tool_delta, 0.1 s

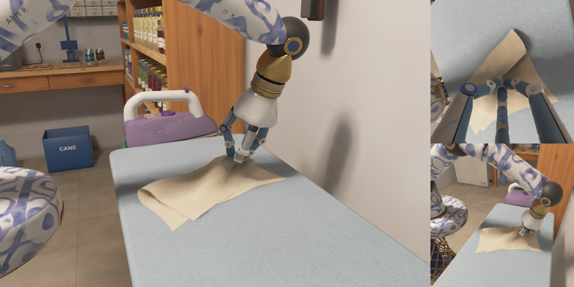R 37 270 702, -34 92 21, 78 40 -47, 5, tips 0 -11 146, 9 5 145, -9 5 145. Camera 1195, -1 33 94, 100 3 0

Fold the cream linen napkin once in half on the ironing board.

R494504511503497492502t500499501i502501501m498501501
